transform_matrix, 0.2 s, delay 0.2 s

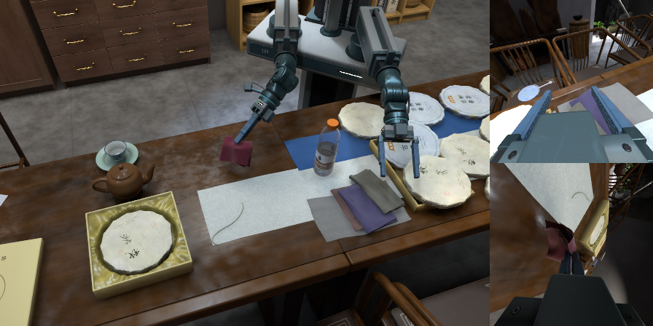R 693 -43 112, 79 -28 -55, 58 0 82, 3. L 630 433 140, 82 37 -44, 41 -91 0, 80. Camera 1500 399 982, -61 -32 -73, -46 89 0
right matrix: 0.225 0.577 0.785 0.693 0.960 0.004 -0.278 -0.043 -0.164 0.817 -0.553 0.112; gripper: 0.003
left matrix: 0.396 0.413 0.820 0.630 0.180 -0.911 0.371 0.433 0.900 0.001 -0.435 0.140; gripper: 0.080

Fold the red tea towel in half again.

right matrix: 0.225 0.577 0.785 0.693 0.961 0.004 -0.278 -0.043 -0.163 0.817 -0.553 0.112; gripper: 0.000
left matrix: 0.396 0.412 0.821 0.630 0.181 -0.911 0.371 0.434 0.900 0.001 -0.435 0.140
